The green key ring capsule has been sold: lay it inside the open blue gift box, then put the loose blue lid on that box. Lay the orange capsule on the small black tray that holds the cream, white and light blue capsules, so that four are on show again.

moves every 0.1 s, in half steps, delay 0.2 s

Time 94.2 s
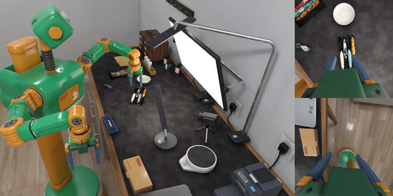C535 R450678395501600499406500467080e400633390 L487700560504597523599500484050e441640573

done
